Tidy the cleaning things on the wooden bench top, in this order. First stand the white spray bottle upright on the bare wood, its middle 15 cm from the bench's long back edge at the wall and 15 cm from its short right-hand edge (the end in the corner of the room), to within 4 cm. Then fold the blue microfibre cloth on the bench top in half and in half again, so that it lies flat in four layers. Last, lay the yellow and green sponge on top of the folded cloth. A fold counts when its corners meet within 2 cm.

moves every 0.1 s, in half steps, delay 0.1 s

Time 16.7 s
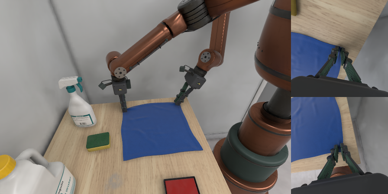C539 R540632405453588493486500599008e601507460 L466633397500600500486500599009e545523399

R500504500
hold
R498506501
L502506499
R501506502499500498490
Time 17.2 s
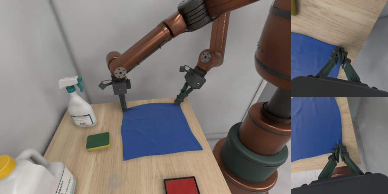C539 R540632405453588493486500599004e601507460 L466633397500600500486500599005e545524399

R501504502 L502506499500500500490
hold
R499506502502500499500 L502508499
hold
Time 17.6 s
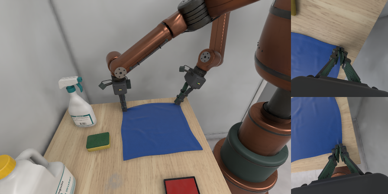C539 R540632405453588493486501599004e601507460 L466633397500600500486500599005e545524399

hold
L502506499
hold
R501506502
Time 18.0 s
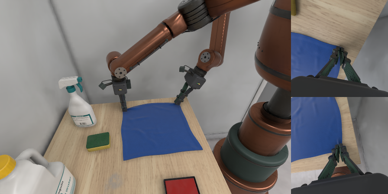C539 R540632405453588493486500599004e601507459 L466633397500600500486500599004e545524399

hold
L500508500
hold
hold
hold
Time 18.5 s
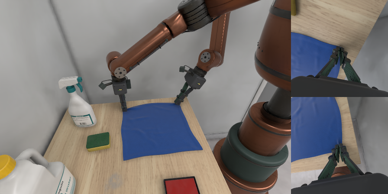C539 R540632405453588493486500599004e601507459 L466633397500600500486500599004e545524399

R501486496499500498500e500494508 L502486493
R501462489498500499500e502482520 L503464487502500499500
R502430477496498499500 L504430472
R504402462494498500500 L505402459
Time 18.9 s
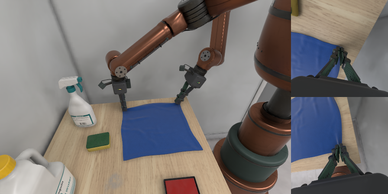C539 R540628403454588493486501599003e601504461 L466629395500600500486500599004e546521402

R506392442493498498500 L508390440
R509394423491498498500e481418478 L511394422
R510410404489498497500e482432466 L512410401
R510428389487496497500e484454459 L512428388
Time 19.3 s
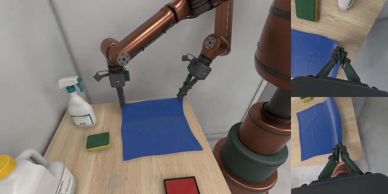C539 R541611393454588488485506599003e598492460 L468613384499600501486499599003e547512408

R513452378485496498500e486482452 L515452375
R514472373485496498500 L517470370
R513488384485496498500 L516488379
R512498401487496499500 L513498399
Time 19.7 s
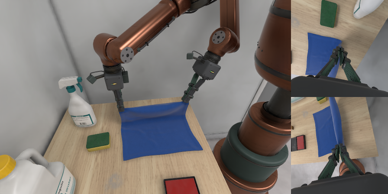C539 R543605374456588481483513598003e596490451 L470606364500600501486499599003e544509405

R506502434490498501500 L508502433
hold
hold
hold
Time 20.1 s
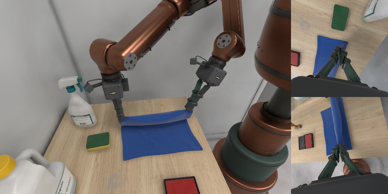C539 R544606366456587477482517597003e596494448 L471607356500600501486499599003e542510402

R502498499
hold
hold
hold
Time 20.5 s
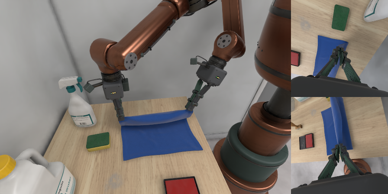C539 R544606365456587477482517597003e596494448 L471607356500600500486500599003e542510402

hold
hold
R502498499
R502504493498498499500 L502504493
R505518474496498499500 L504516476
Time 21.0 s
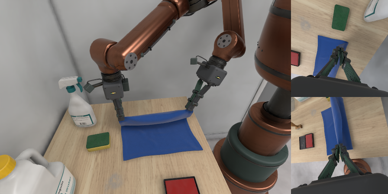C539 R544606365456587476482517597003e596494448 L471607356500600500486500599003e542510402

R507536452493498498500 L506534455
R510554431491498498500 L509554435
R510564418489498499500e513592457 L508564425
R511568420e523612464 L508568427
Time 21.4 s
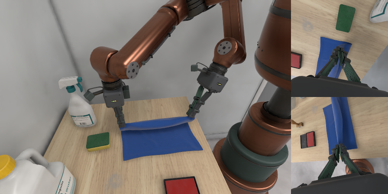C539 R545613356457586473481521596003e597503443 L472614348500600500486500599003e539515397

R510566433492498500500e532620474 L508566440
R509562450e538616481 L507560452
R506558463e539604483 L506556463e502554464
R506554471e539592483 L504552472e510560470
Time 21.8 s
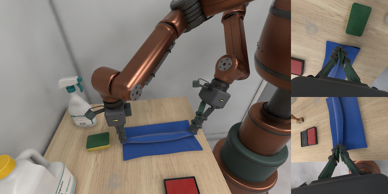C539 R546623347458585469481524595003e602521439 L473624339500600500486500599003e537523390

R504544478e534574486 L504544478
R503528487e524548491
hold
hold
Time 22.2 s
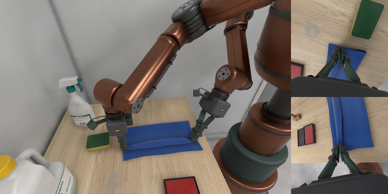C539 R546629344458585469481524595003e606530437 L473629336500600500486500599003e539529387

hold
hold
hold
L500500500
R502500501500500500533 L500500500500500500532
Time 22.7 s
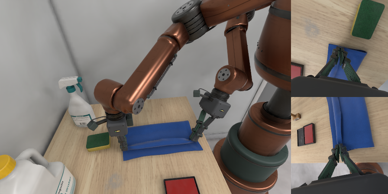C539 R546629344458585469481525595003e606531437 L473629336500600500486500599003e539529387

hold
hold
R500500500
hold
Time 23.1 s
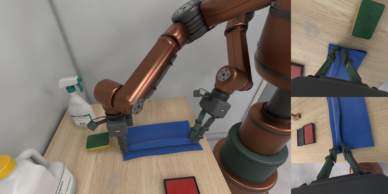C539 R546629344458585469481524595029e606531437 L473630336500600500486500599026e539529387

R500498500
hold
hold
R502496493496498499500 L502494493
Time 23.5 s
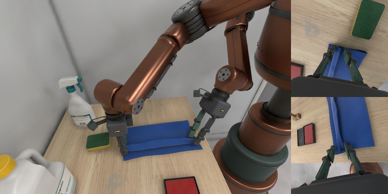C539 R546629344458585469481525595037e606531437 L473630336500600500486500599036e539529387

R504486476489496499500 L505484474
R506466463483496499500 L508462460
R506430463483496499500 L507428459
R500406485485498498500e481456543 L506402469500504500500
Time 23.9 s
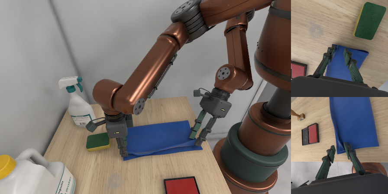C539 R547625340459583463479531593037e606530438 L474625331500600500486500599036e537527386

R484404532487500497500e477440567 L503398482502514499500
R470428577491502496500 L502414491504526499500
R457460612493506496500 L503444497504536499500
R449486629493508496500 L501466498506540500500
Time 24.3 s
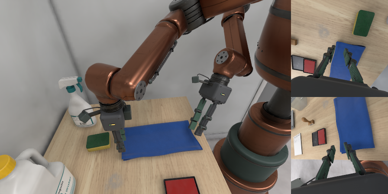C539 R543612348460582459481536591037e603522450 L474611329500600502497498600036e536521389

R446500638495508495500e510468588 L502480499507542502500
R445506642495508495500e511464582 L500484500507544502500
R445508644496508495500e508456573 L500486500507544502500
R445508644495510495500e508456564 L500488500507544502500
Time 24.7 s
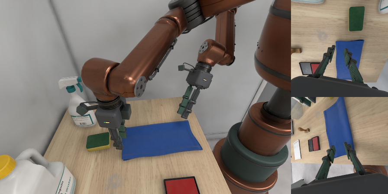C539 R535613370460581458486540591037e605517463 L474608329500600505521495598036e535521388

R443508645495510495500 L502488501507544504500
R443508643496510495500 L509488502507546504500
R445508642496508495500 L520490505508548506500
R443506637496508495500 L534494509508550506500
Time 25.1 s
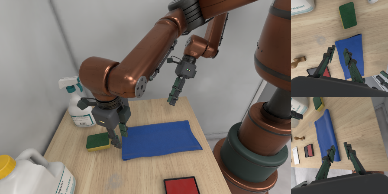C539 R526614392460582458491543590037e605509470 L475606329499600510544492589036e535522387

R445504628496510495500 L554498514508550506500
R445500615497510497500e454406426 L572502519508550508500e541530534
R443496601498510499500e455422407 L594506523508552508500
R443492591498510499500e466458418 L613510526507552509500
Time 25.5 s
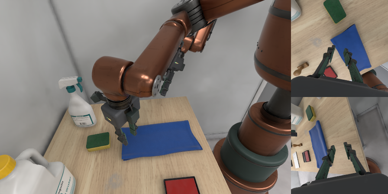C539 R517616411460581457497545589037e599495463 L485606332498599514567491573036e541526392

R446488573497508497500e484496452 L629514530507552509500
R453490561497506497500e502524493 L641516535507550509500
R460492551497506497500e509542518 L648518539507548509500
R464496548497506497500e516554529 L650518539507548509500
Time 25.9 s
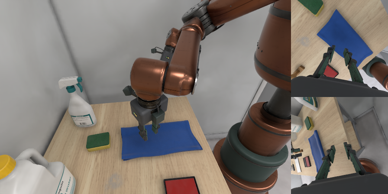C539 R509614422460581457501547588037e598496458 L506609337497598518585493552036e554533401

R464494548497508497500e519560530 L652520536507548509500
R462496548497508497500e520568519 L649520535508548508500
R462496548497508497500e522576510 L647524535508546508500e595526535
R464498543497506497500e522582498 L638538532507542509500e588520531
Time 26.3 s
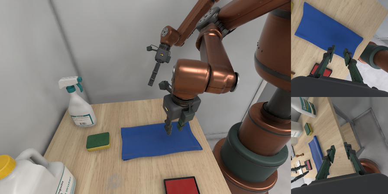C539 R503613429460581458505548587037e601506461 L529612343497597522596496528036e571540408

R472498535e521576492 L611562527506536507500
R480498526499504498500e518562489 L582580518504526505500
Re512542492 L547586512
L524574504
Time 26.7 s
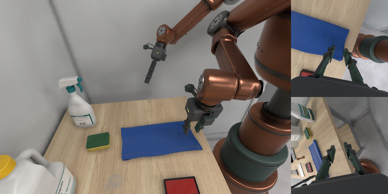C539 R499613434460581458508549587037e604517460 L544623346498597525599500511036e582544410

L509548502
hold
hold
hold
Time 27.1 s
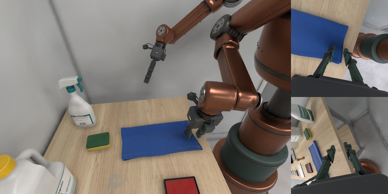C539 R499613434460582458508549587037e604518459 L545629347498597525599500511036e583546409

L500500500
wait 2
L488500503501502502500
L479500508
L479500508
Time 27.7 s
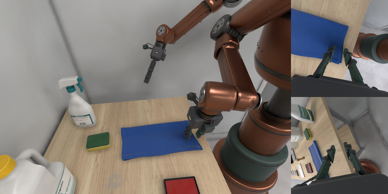C539 R499613434460581458508549587037e604518459 L545629347497597525599500510036e583546409

hold
L494500502
hold
hold
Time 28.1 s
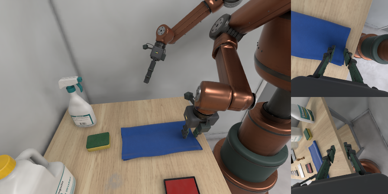C539 R499613434460581458508549587037e604518459 L542629348497597526599500510036e582545409

hold
L500502500502500499496
L501508502502498499500
L501512504
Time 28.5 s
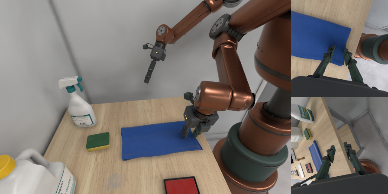C539 R499613434460581458508549587037e604518459 L542629348497597526599500510032e582545408

L501514504
L501510504
L501508502
L501506502
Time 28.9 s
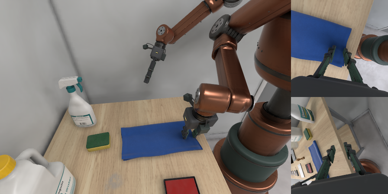C539 R499613434460581458508549587037e604518459 L542631348497596526599500511032e582546408

hold
L501502502
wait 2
L501502502500500500490
L501502502500500500490
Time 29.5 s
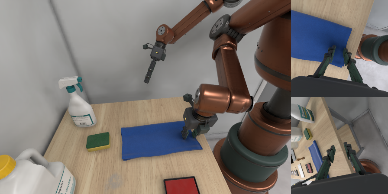C539 R499613434460581458508549587037e604518459 L542631348497597526599500511032e582546408

L501504502500500500490
L501504502500500500490
L502504499500500500490
L502504499500500500491
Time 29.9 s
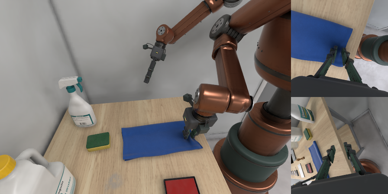C539 R499613434460581458508549587037e604518459 L542632348497597526599500511014e583546408

L502502499500500500494
L501504502500500500495
hold
hold
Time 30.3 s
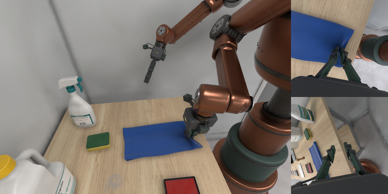C539 R499613434460581458508549587037e604518459 L542632348497597526599500511007e583546408

hold
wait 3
L496482499501500498500
L489462499
L474432497500502494500
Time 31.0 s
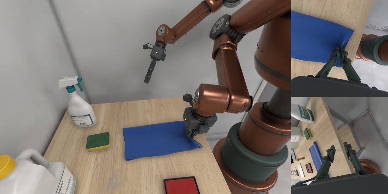C539 R499613434460581458508549587037e604518459 L542630348498596526599499511006e582545409

L459410495500502492500
L440400492501502487500
L424400488502502485500
L404414485503502482500
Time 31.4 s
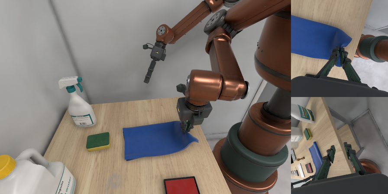C539 R499613434460581458508549587037e604518459 L534616348503596526599494510006e573540409

R500500500 L391432483503502481500
L381456482502502479500
L379474482502502479500e382446442
L387488484503502481500e392448441
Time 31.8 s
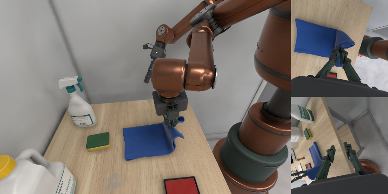C539 R499613434460581458508549587037e604518459 L516607345514595528598483509006e555534401

L405494487502502485500e414458445
L439500490e450478462
L467498495499502496500
hold
